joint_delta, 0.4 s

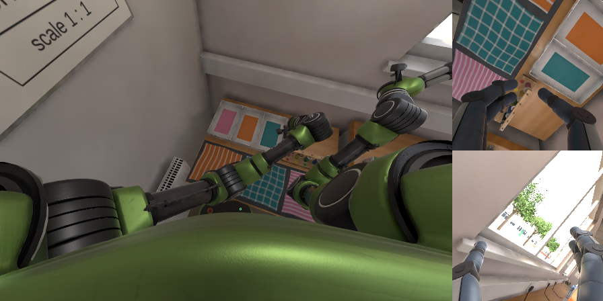R joints 47 13 136 15 -72 31, 470 -633 577, 50 -80 34, -68 -13 72, 126, tips 0 -74 146, 12 73 147, -12 73 147. L joints -64 38 75 -36 -94 -120, 409 -312 238, -1 -3 -100, 100 8 -2, 31, tips 0 25 145, 12 -24 146, -12 -24 146. Torso joints 698. Base. Head -3 66. Camera 92 -7 877, 40 -2 -91, -5 -100 0

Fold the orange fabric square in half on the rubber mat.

R468484490504486546496t500504500i500497500m500497500 L528477517531493583499t500499500i500500500m500499500 B500500500 E500499
